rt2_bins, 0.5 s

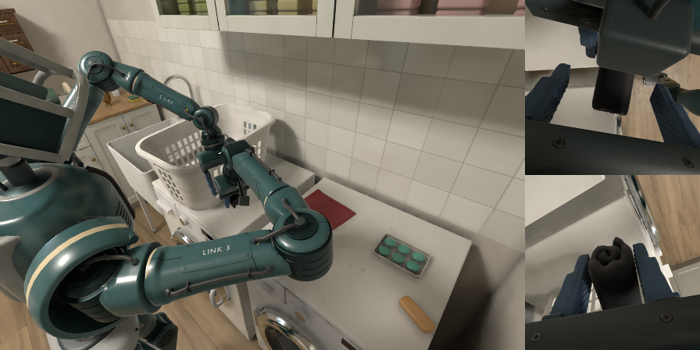R 413 -83 1098, 8 34 -94, -96 27 1, 40. L 421 -48 1132, -8 -33 -94, -96 26 -1, 80. Camera 70 -585 1614, 55 59 -58, 69 -72 -7

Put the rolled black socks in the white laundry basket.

0 128 128 128 128 128 128 182 127 126 121 128 128 128 70
